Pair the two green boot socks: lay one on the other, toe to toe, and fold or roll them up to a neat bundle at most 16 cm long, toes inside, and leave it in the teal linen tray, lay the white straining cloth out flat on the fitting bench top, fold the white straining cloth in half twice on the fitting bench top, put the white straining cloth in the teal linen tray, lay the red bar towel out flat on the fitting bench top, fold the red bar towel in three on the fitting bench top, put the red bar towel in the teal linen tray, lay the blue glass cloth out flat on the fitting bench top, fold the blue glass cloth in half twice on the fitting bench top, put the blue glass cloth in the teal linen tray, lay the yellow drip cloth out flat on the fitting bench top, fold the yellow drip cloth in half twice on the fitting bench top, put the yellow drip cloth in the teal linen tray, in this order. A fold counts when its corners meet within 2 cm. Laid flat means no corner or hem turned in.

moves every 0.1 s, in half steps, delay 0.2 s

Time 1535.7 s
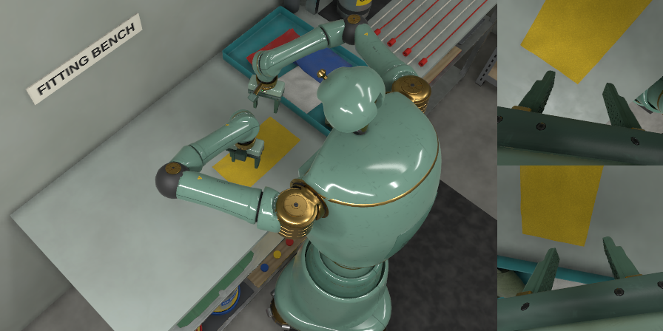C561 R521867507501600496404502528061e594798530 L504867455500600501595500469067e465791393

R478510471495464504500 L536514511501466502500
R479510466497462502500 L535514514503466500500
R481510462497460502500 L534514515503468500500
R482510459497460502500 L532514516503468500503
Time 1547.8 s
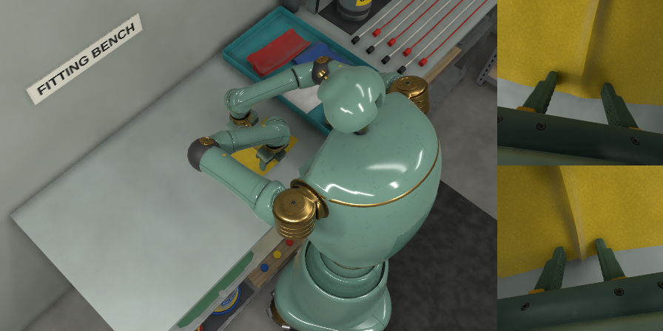C561 R505893491510599490431500428038e573822509 L524893470494600504572501570058e482805421

hold
R506492465496490505497 L505508496500500500497
hold
R504492465498488504500 L508508497500500500497
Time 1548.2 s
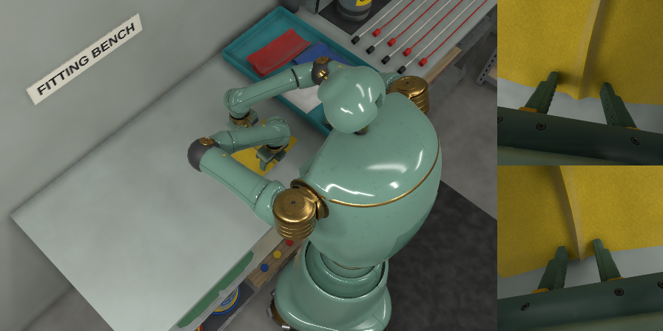C561 R505893491510599490431500428033e572822508 L524893470494600504572501570055e482805421

hold
L505506496
hold
R505492464498488504504
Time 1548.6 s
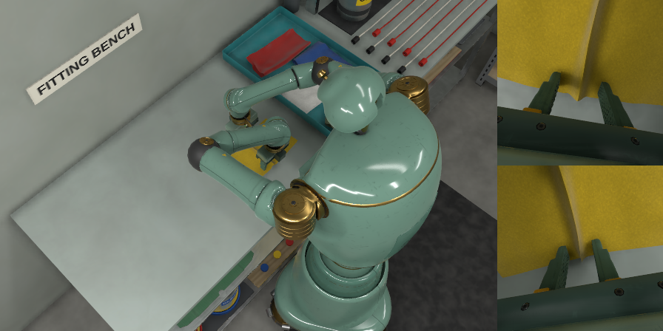C561 R505893491510599490431500428033e572822509 L524893470494600504572501570053e482805421

hold
R504492465496488505497 L505506496498500501504
hold
R505492464498488504500 L505506496500500500497
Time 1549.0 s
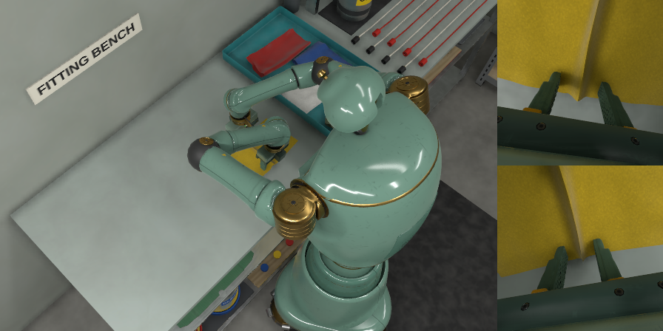C561 R505893491510599490431500428036e572822509 L524893470494600504572501570053e482805421

hold
hold
hold
R504492465498488504497 L505508496500500500497
hold
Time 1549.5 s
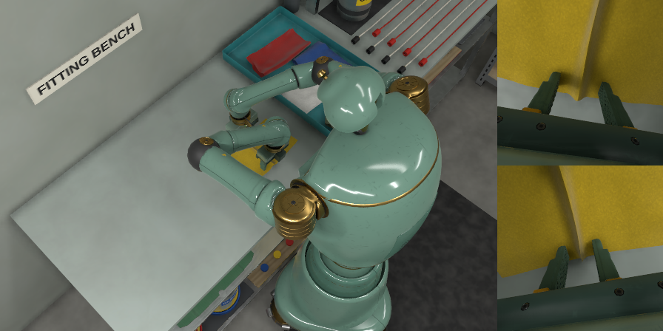C561 R505893491510599490431500428033e572822509 L524893470494600504572501570054e482805421

R504494465496488505497 L506506495500500500497
hold
R506492465498488504497 L506508498498500501497
hold
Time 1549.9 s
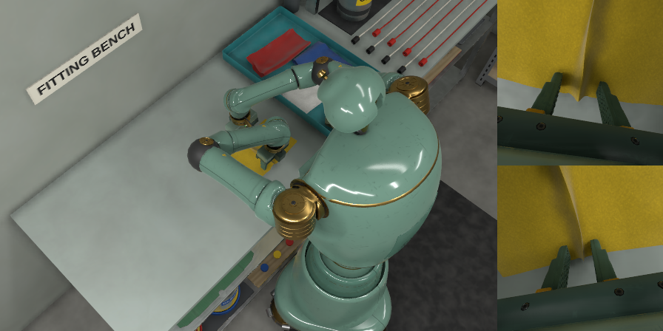C561 R504893491510599490431499428029e572822509 L524893470494600504571501570048e482805421

R504492465498488504497 L505508496500500500500
hold
R505492466495490504497 L505506496500500500497
hold
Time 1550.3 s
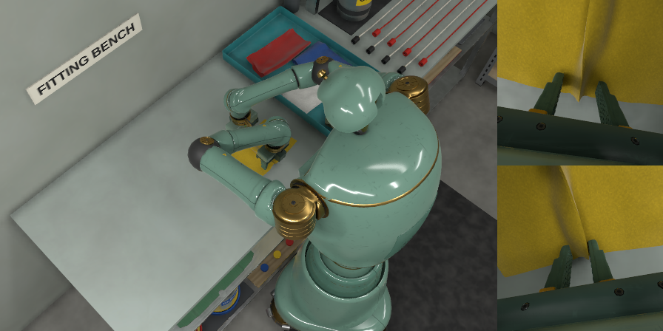C561 R505893491510599490431500427024e572822509 L524893470494600504571502570045e482805421

R505492466498488504500 L506508495
hold
hold
hold
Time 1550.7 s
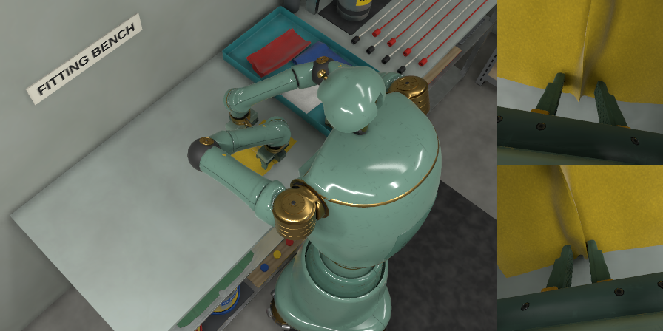C561 R505893491510599490431499428021e572822509 L524893470494600504571501570042e482805421

hold
hold
hold
hold
hold
L505506496
hold
hold
L506508495
hold
hold
hold
hold
hold
hold
hold
hold
hold
hold
hold
L505506496
hold
hold
L506508495
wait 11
L505506496
hold
hold
L506508495
hold
hold
hold
hold
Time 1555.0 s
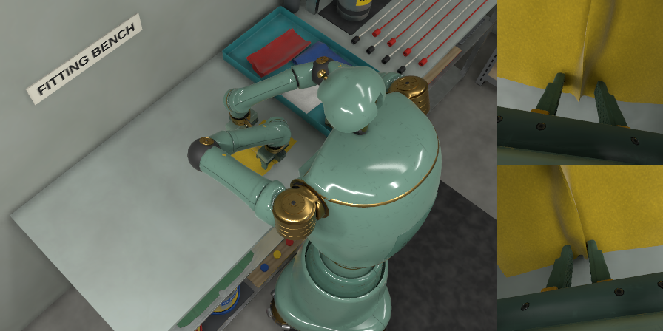C561 R505893491510599490431500428021e572822509 L524893470494600504571501570042e482805421

hold
R504492465498488504497 L506508495498500501497
hold
R504492465496488505497 L505506496500500500497
hold
R505490466498488504497 L505508496499500498497
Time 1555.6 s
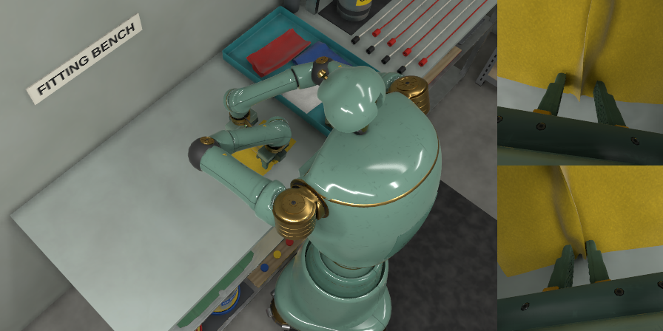C561 R505893491510599490431500428016e572822508 L525893470493600504571502570037e483804422

hold
R502492466 L506508495
hold
R504492465
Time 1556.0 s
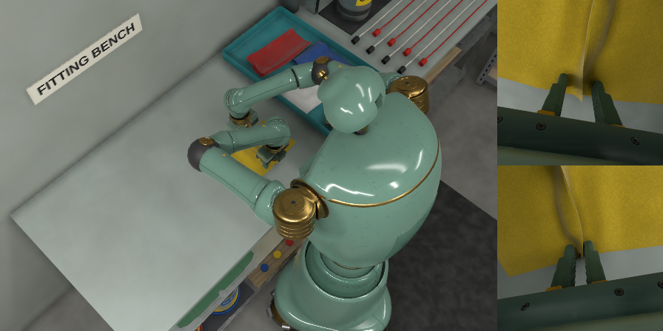C561 R505893491510599490431500428013e572822509 L524893470494600504571501570034e482805421

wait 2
L506506495498502501497
hold
R502490466 L506508495500500500497
hold
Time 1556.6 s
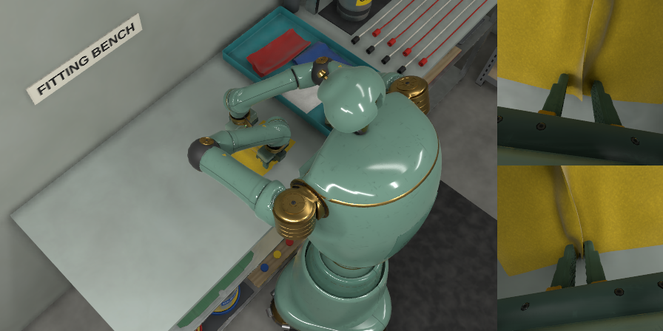C561 R505893491510599490431500428013e572822508 L524893470494600504571502570031e482805421

L505506496500500500497
hold
hold
R504492465 L506508495
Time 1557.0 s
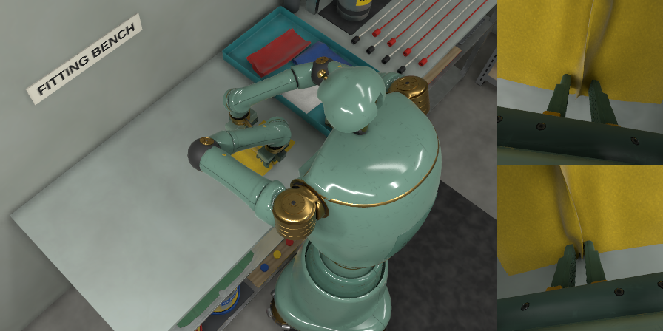C561 R505893491511599490431500428013e572822508 L525893470494600505571501570026e482805421

L506508495498500501497
R504490465
L506506495499500498497
hold
L505506496500500500497
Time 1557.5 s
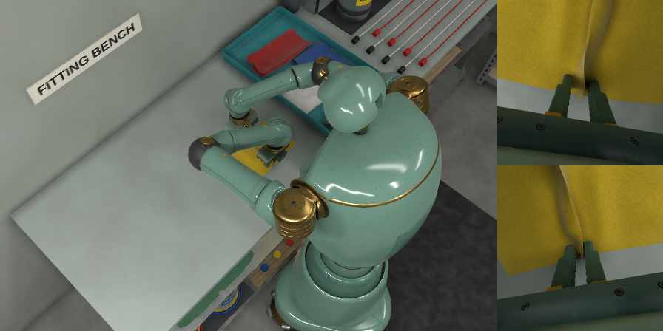C561 R505893491511599490431500428013e572822508 L525893470493600504571502570024e483805422

R502492466
L505508496
hold
R504490465 L506506495498500501497
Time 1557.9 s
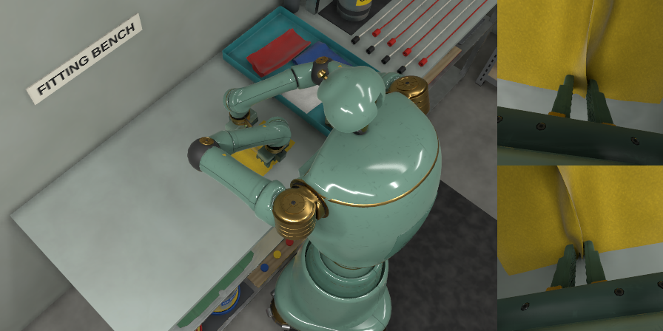C561 R504893491510599490431500428013e572822508 L525893470494600505571501570019e482805421

hold
L506508495499502498497
hold
L505506496
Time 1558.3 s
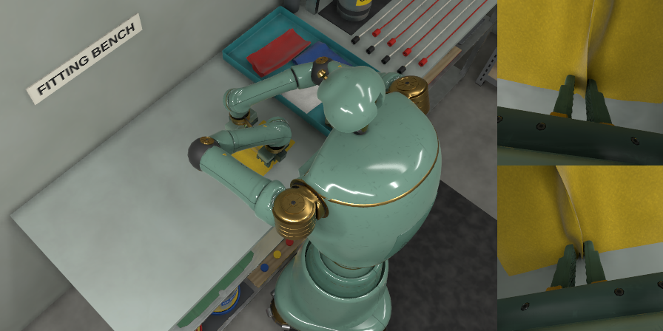C561 R504893491511599490431500428013e572822508 L525893470493600504571502570016e483804422

R504492465
hold
R502490466
hold
hold
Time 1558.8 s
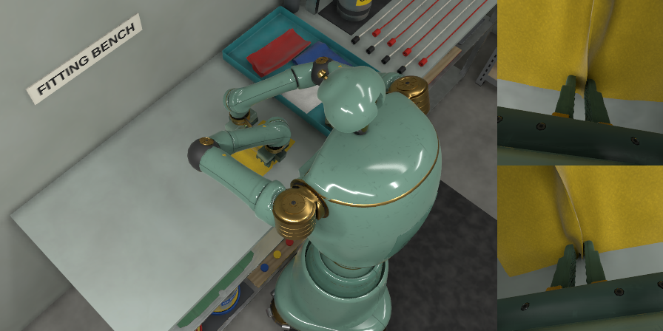C561 R504893491510599490431500428013e572822508 L525893469494600504572501570014e482805421

hold
R504490465498488507497 L506506495498500501497
R504488465 L505504496498500501497
R504488465496490505497 L505502496500500500497
R504486465498490504500
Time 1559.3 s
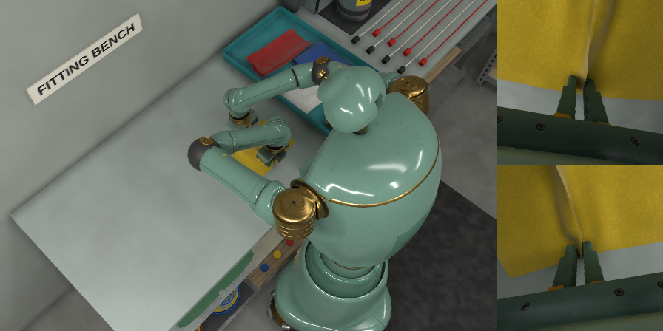C561 R504893491510599490431500427010e572822508 L525893469494600504572502570011e482805421

R504486465498488504497 L506502495500500500497
R504484465
R503484468
hold
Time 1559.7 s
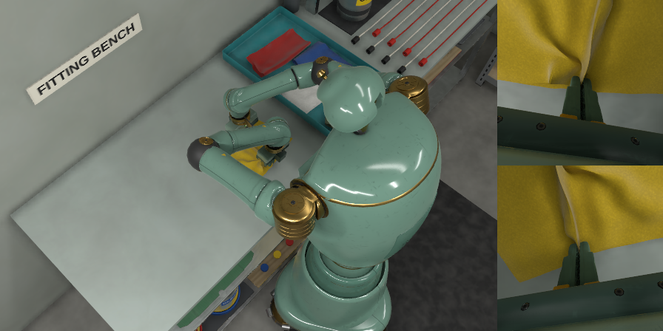C561 R504893491510599490431500427002e572822509 L525893469494600504571501570003e482804421

L506502495498500501497
R502486466499490506506
hold
L506502495500500500506
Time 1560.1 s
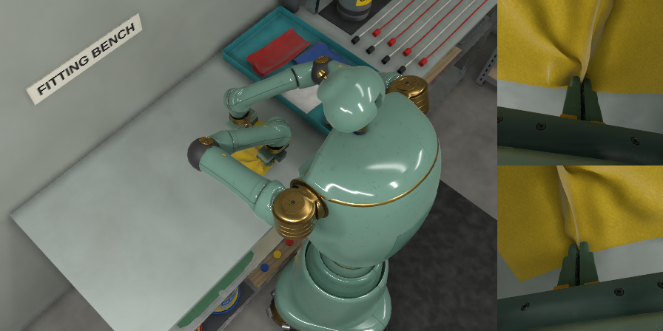C561 R504893491510599490431500427002e572822509 L525893469494600504571502570002e482804421

hold
hold
hold
hold
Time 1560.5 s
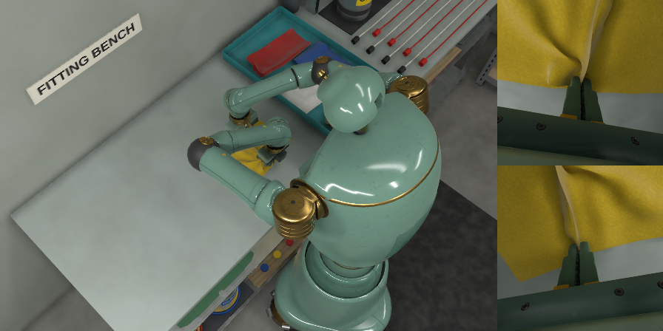C561 R504893491510599490431500428002e572822509 L525893469494600504571501570002e482804421

hold
hold
hold
R503486468498488504514 L506502495498500501514
R503486468498488504506 L506502495498500501507
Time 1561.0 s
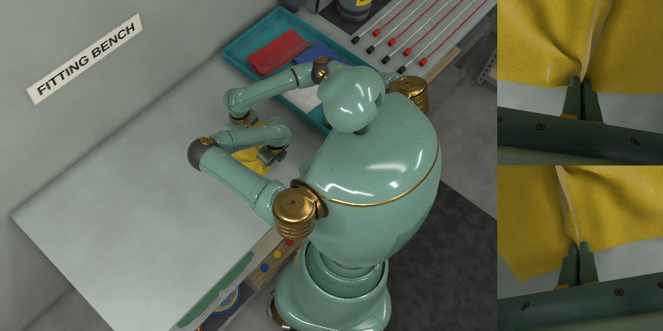C561 R504893491510599490431500428002e572822509 L525893469494600504571501570002e482804421

L505502496500500500497
R505488466496490505497
L503504498500500500497
R504486465498490504497
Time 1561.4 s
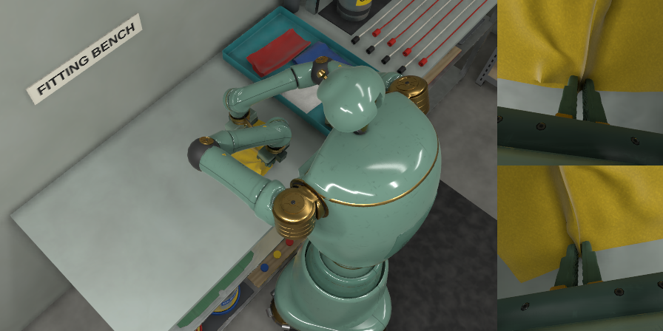C561 R504893491510599490431500427009e572822508 L525893469494600504571501570009e482804421

hold
L505504496498500501506
hold
hold
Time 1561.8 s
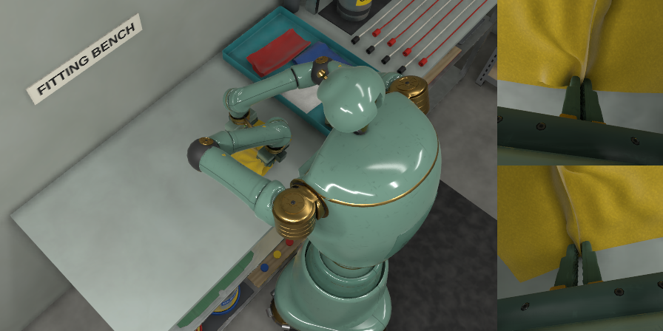C561 R504893491510599490431500428008e572822508 L525893469494600504571501570005e482805421

R505488466 L505506496
hold
R504490465 L505504496
R504492465
hold
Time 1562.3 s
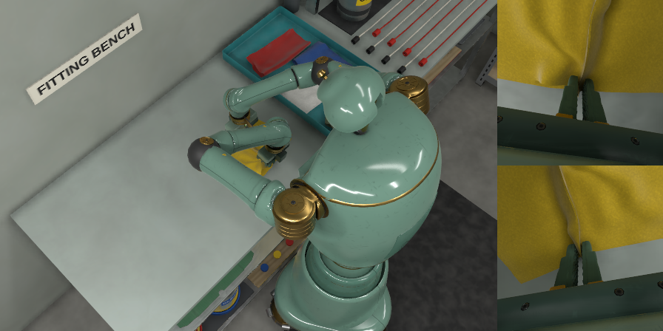C561 R504893491510599490431500428008e572822509 L525893469494600504571502570008e482805421

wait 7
L505506496
hold
L505504496
hold
hold
hold
hold
hold
hold
L505506496
hold
L505504496
hold
hold
hold
hold
hold
L505506496
hold
L505504496
hold
hold
hold
hold
L505506496
hold
hold
L505504496
hold
hold
hold
R504488465
R504488465496488505504 L505504496500500500504
R504490465 L505502496
hold
hold
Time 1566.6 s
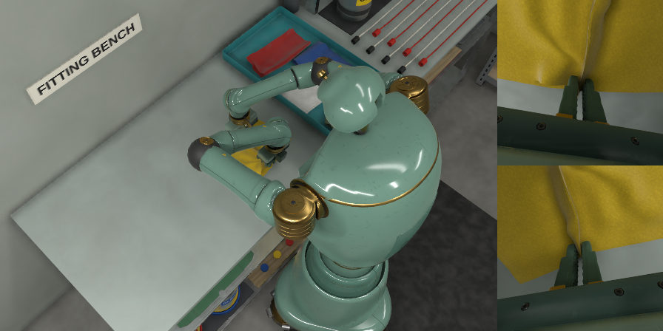C561 R504893491510599490431499428011e572822508 L525893469494600504571502570012e482805421

hold
L505504496
hold
L505506496
hold
L505504496
R505488466498488504500
hold
R505490464
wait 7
R504488465
hold
R505490464
hold
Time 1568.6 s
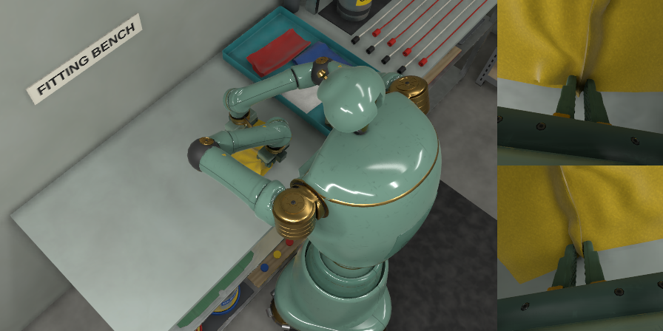C561 R504893491510599490431500428012e572822508 L525893469494600504571501570012e482805421

hold
hold
L505506496
hold
R504488465 L505504496
hold
R505490464
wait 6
R504488465
hold
R505490464
hold
hold
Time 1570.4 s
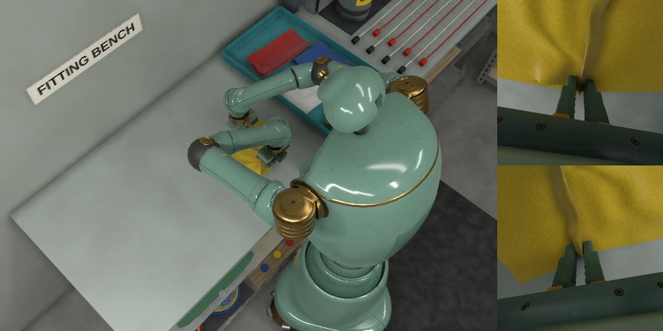C561 R504893491510599490431500428012e572822508 L525893469494600504571501570012e482805421

hold
L505506496
hold
R504488465 L505504496
hold
R505490464
hold
hold
R504490465496488505504 L505504496500500500504
L505502496
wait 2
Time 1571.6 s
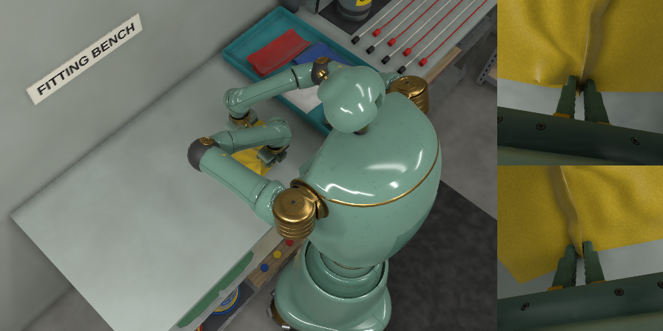C561 R504893491510599490431499428015e572822508 L525893469494600504571501570012e482805421

L504504499
R506488465
hold
R504490465
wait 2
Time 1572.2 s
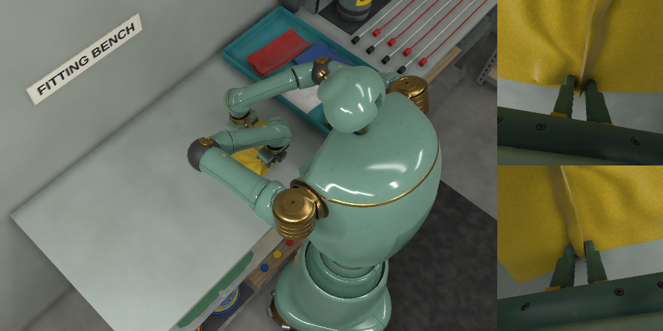C561 R504893491510599490431499427015e573822509 L525893469494600504571501570016e482805421

hold
hold
L505506496
hold
L505504496
hold
hold
hold
R504488465
hold
hold
R504490465
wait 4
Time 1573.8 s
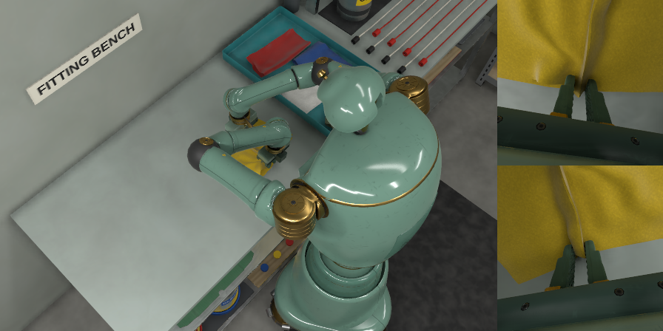C561 R504893491510599490431499428016e572822508 L525893469494600504571501570016e482805421

L503506498
R504488465
L505504496
R504490465
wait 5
R504488465
hold
hold
R505490464
hold
hold
hold
hold
R504488465
hold
R504490465
hold
hold
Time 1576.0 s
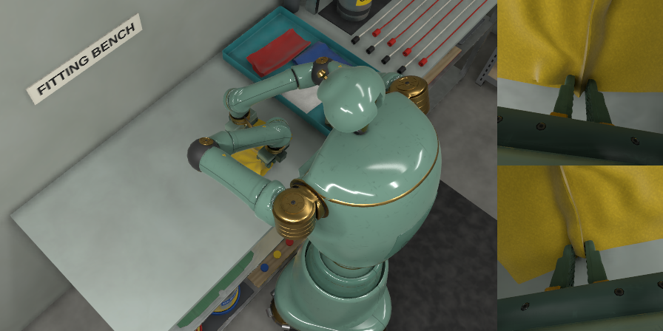C561 R504893491510599490431499428016e572822508 L525893469494600504571501570016e482805421

hold
L504506499
R505488464498488504504 L504504499500500503504
L505502496
R504490465
L505502496500500500500
hold
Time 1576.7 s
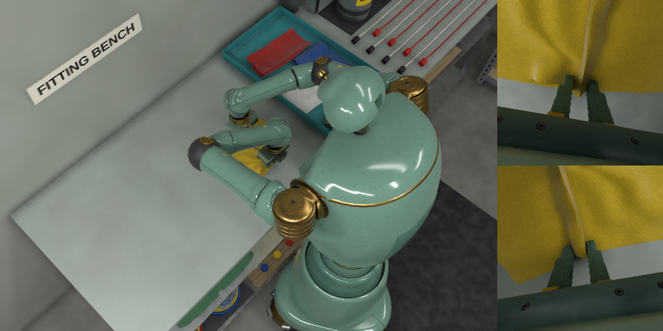C561 R504893491510599490431500427019e572822508 L525893469493600504571502570020e483805422

L503504498
hold
R504488465
hold
R504490465 L503506498
hold
L503504498
hold
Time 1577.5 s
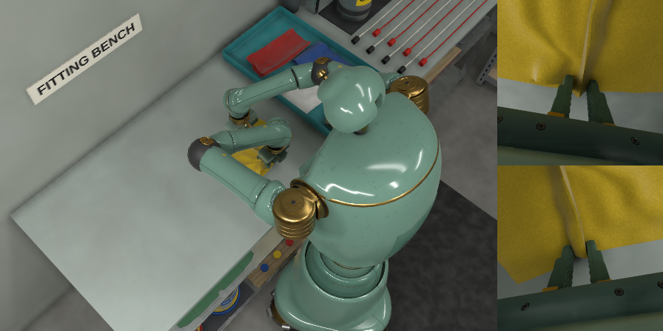C561 R504893491510599490431500427019e572822508 L525893469494600504571502570020e482805421

hold
hold
hold
hold
hold
R504488465
hold
R504490465
hold
hold
hold
hold
hold
hold
R504488465
hold
R504490465
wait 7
R504488465
hold
R504490465
hold
hold
hold
hold
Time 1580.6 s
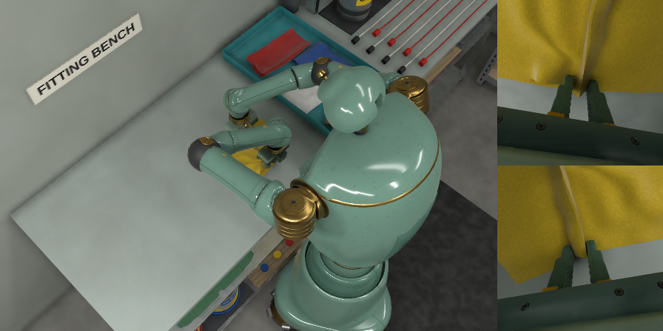C561 R504893491510599490431500427019e572822508 L525893469494600504571502570020e482805421

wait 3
R504488465
hold
R504490465
R504490465496490505504 L505504496500500500504
L505502496
hold
R505490466498488504500
R505488466498488504504 L504504499500500503504
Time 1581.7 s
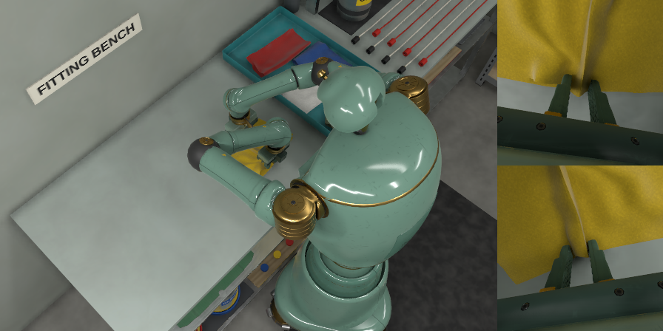C561 R504893491510599490431499428023e572822508 L525893469494600504571501570024e482805421

hold
R504490465496488505504 L505504496500500500504
L505504496
hold
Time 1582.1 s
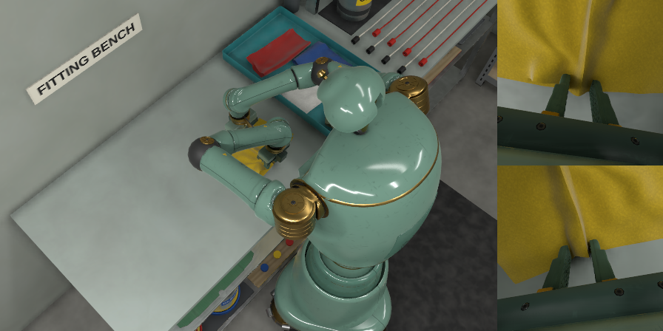C561 R504893491510599490431500428031e572822508 L525893469493600504571502570032e483805422

hold
R504490465498488504504
R505490466
R508490467496490505504
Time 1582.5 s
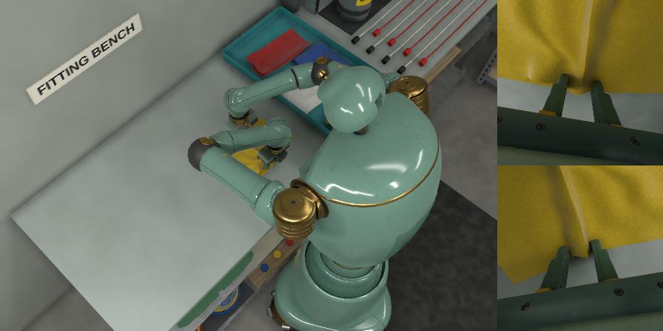C561 R504893491510599490431500428035e572822508 L525893469494600504571501570032e482805421

R509488468
R509490468498488504504
R506490468
R506490468496488505503
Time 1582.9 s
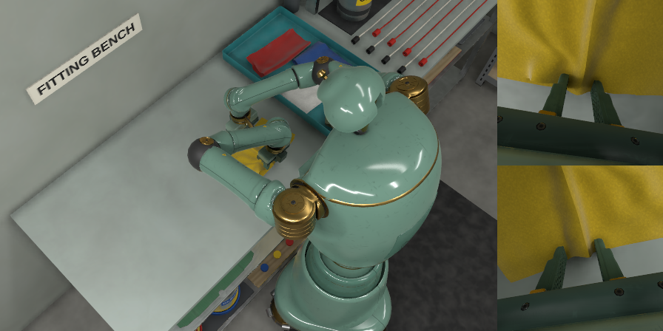C561 R505893492510599490431499428043e573822509 L525893469494600504571502570032e482805421

R507490470
R507490470498490504504
hold
R508490467498488504504
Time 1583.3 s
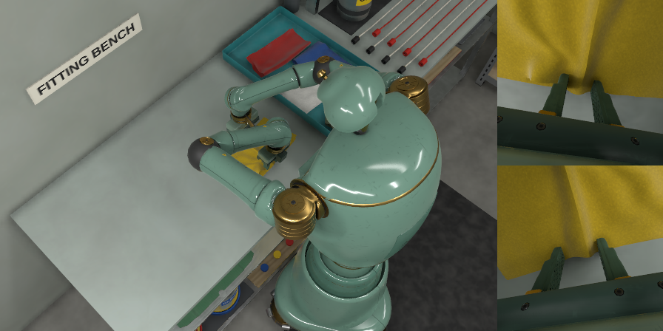C561 R505893492510599490431499428050e574822509 L525893469494600504571501570032e482805421

R509490468
R507490470
hold
hold
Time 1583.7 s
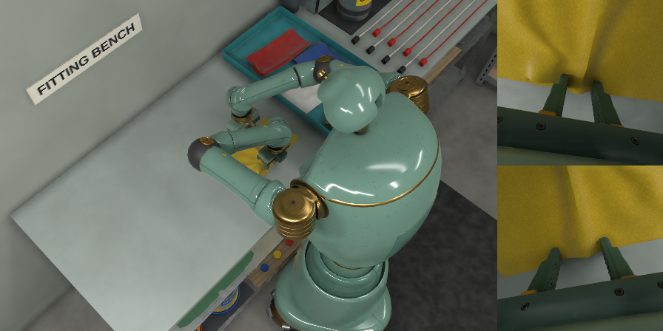C561 R506893493510599490431500427054e574822510 L525893469494600504571501570032e482805421

hold
L503492498
L503480498498502501497
L500472497
L500470493500500500497
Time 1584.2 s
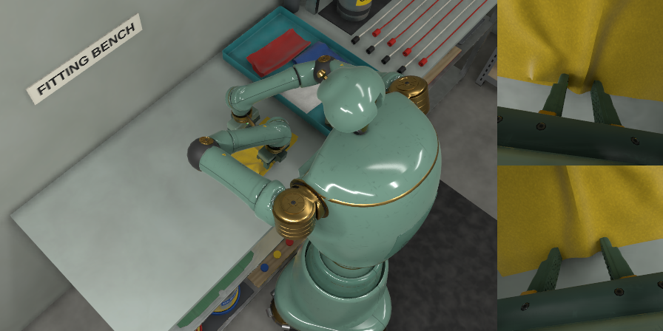C561 R506893493510599490431500427054e574822510 L525892469494600504571502570031e482804421

L487472482
L473478470500500500497
L461486462
L458494457498500501497
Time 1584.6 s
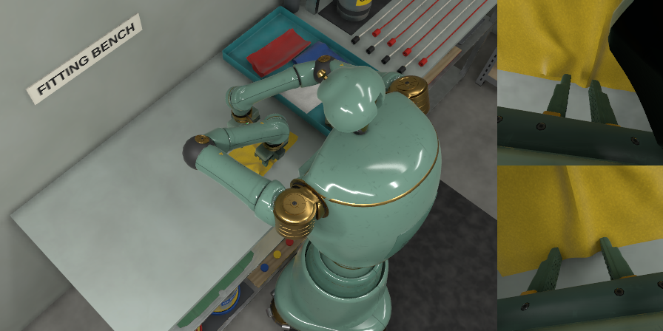C561 R506893493510599490431500427054e574822510 L522886467494600504571501570023e480799419

L458506457
L460516457498500501497
L473524468
L486528478500500503497
